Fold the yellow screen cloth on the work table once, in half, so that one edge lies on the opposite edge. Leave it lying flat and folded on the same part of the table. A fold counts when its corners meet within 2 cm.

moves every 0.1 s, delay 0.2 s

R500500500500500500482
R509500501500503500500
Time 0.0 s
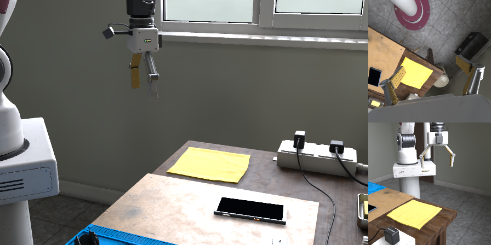C518 R472564516500600500460500592144

R523501502500509500460
R540502503500515500460
R553504503500520500460
R560508504500523500460
R563511504500524500460
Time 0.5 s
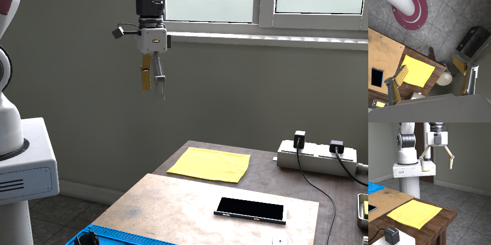C518 R483565517500600500473500596106

R562516504500524499460
R561521504500524499460
R557527504500524499460
R554533504500524499460
R546535503500522499466
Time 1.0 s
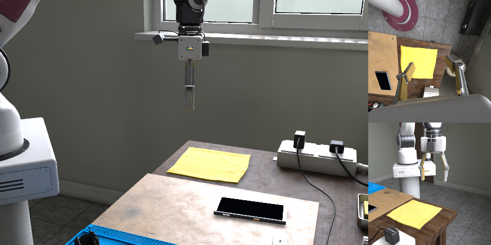C518 R508572519499600500507500600068

R536534503500518499500
R523525502500513498500
R511514501
R504505500
hold
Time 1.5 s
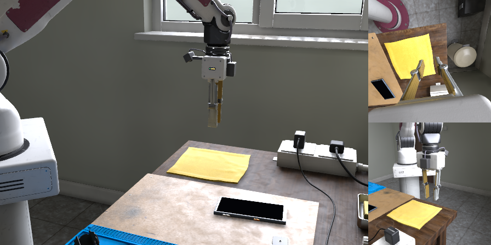C518 R522584520499600499532501595034

hold
hold
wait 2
R503517501
R505534501
R506550501
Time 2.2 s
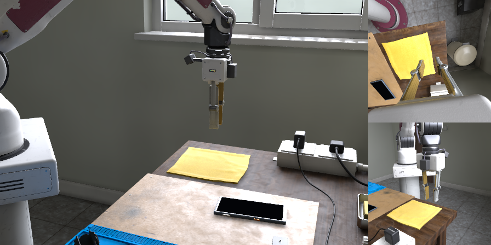C518 R523584520501600500532500595034

R505551500
R503541500
R502527500
R501515500
R500510500
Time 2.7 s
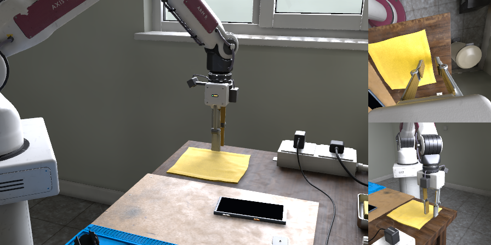C518 R525603520500600499532501595034

R500506500
hold
hold
R500503499501500500493
R499502498501500500486
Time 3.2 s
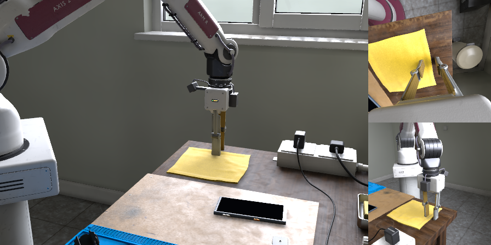C518 R525604520500600499532501595034

R499502497
R499502497501500500480
R499502497
R499501497500500500493
R499501497500500500493
R499501497
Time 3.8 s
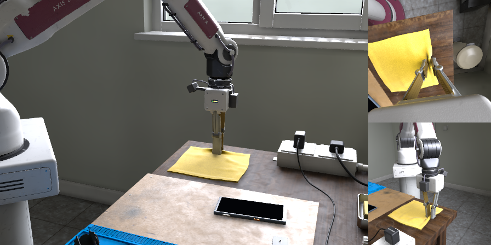C518 R524604519500600500532500595005

hold
R499500498
R499499499
R499497499
R499491497
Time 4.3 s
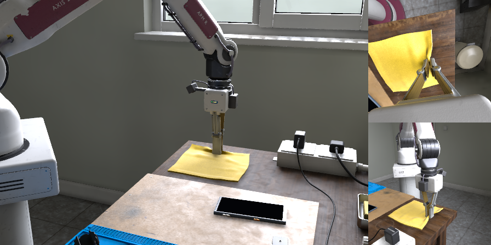C518 R524604518500600500532500595005

R498484494
R496477488
R494474483
R495480485
hold
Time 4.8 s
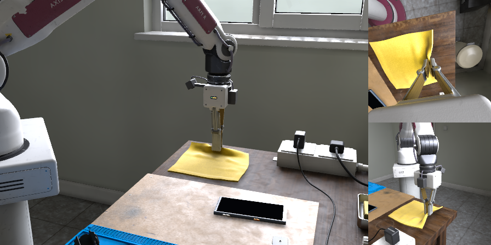C518 R523599516500600500532500595005

hold
hold
R500500500
hold
hold
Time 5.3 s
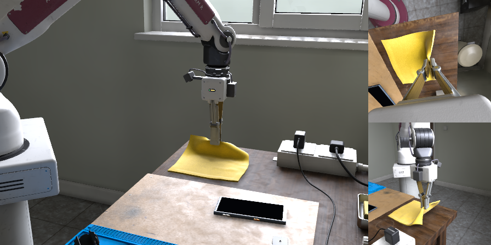C518 R522595513500600500532500595005

R495493485
R490488470
R485489455500501500500
R484496452
R484506452
R485514456
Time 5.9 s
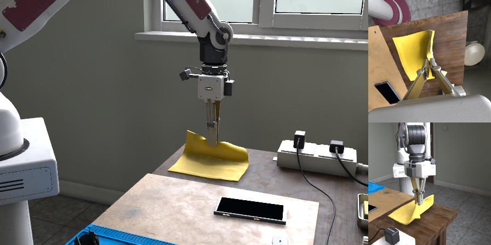C518 R518592501500600500533500595005

R487520464
R491521472
R495515484
R497508492
hold
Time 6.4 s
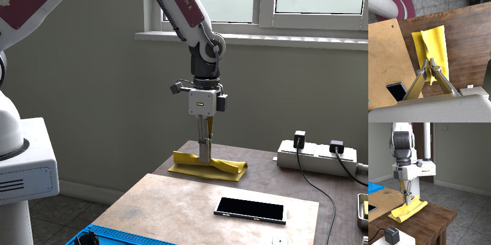C518 R513599486500600500533500594005

hold
hold
hold
R500500500500500500529
hold
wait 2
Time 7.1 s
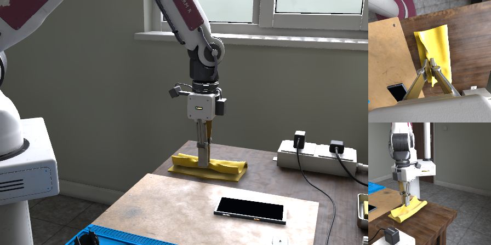C518 R513600486500600500533500595005

hold
hold
R500497498500500500504
R497490491
R495478484500500500522
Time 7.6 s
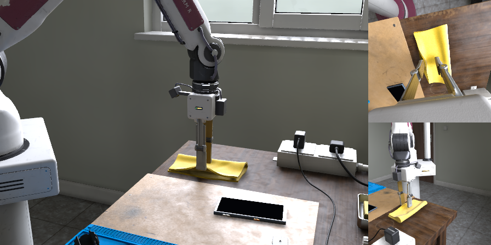C518 R513600486500600500533500595038

R494463481
R495450483500501500540
R496441489500500500540
R498439494500500501540
R500444499499500501540
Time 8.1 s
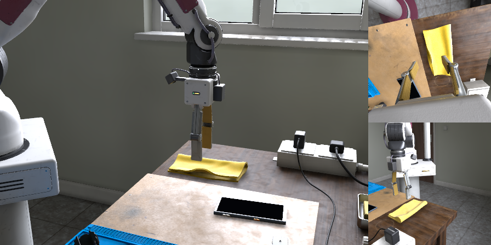C518 R511582479501600500533499594107

R500456501499500501530
R500474501
hold
hold
hold
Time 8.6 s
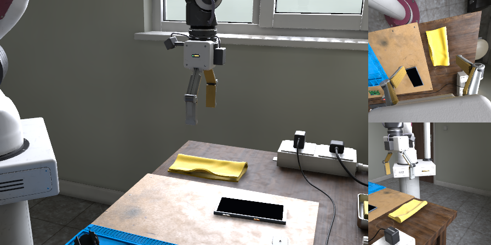C518 R511568479500600500533500594143

hold
hold
hold
hold
hold
